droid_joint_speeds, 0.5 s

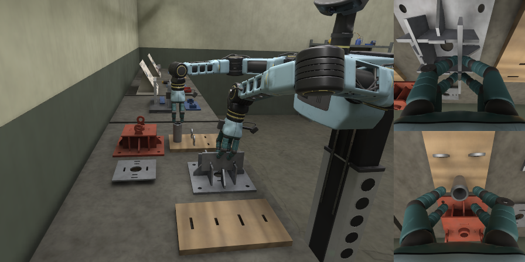R joints 86 45 -87 69 87 -88 -65, 575 -315 137, 0 0 -100, 2 100 0, 46, tips 19 -31 131, 19 31 131, -19 31 131, -19 -31 131. L joints 104 25 -114 111 83 -66 -4, 440 43 113, 20 -2 -98, 3 100 -2, 0, tips 19 9 130, 19 -7 131, -19 -7 131, -19 9 130. Torso joints 737. Base. Camera 659 820 498, -14 -93 -35, -99 14 3

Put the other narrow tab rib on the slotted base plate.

[0.00, 0.00, 0.00, 0.00, 0.00, 0.00, 0.00, 0.59, 0.000, 0.000, 0.000, 0.000, 0.000, 0.000, 0.000, 0.000, 0.000, 0.000, 0.000, 0.000, -0.07, -0.05, -0.09, -0.05, -0.09, 0.09, 0.04, 1.00, 0.000, 0.000, 0.000, 0.000, 0.000, 0.000, 0.000, 0.000, 0.000, 0.000, 0.000, 0.000, 0.000, 0.000, 0.000, 0.000]
